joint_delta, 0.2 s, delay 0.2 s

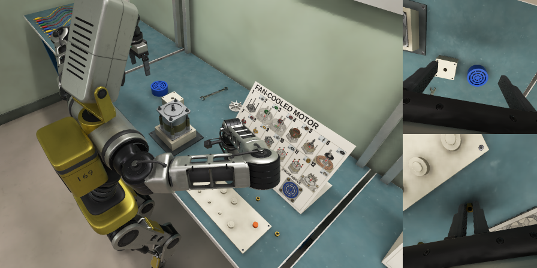R joints 105 46 -124 112 -89 65 -96, 400 -199 17, 0 0 -100, 35 94 0, 12. L joints 126 75 -105 115 108 -104 41, 352 334 226, 0 -1 -100, 0 100 -1, 110. Torso joints 429. Base. Camera -79 -614 863, 43 53 -73, 77 -64 0

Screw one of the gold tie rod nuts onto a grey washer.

R542485539528545548470495 L500500500500500500499500 B500500500
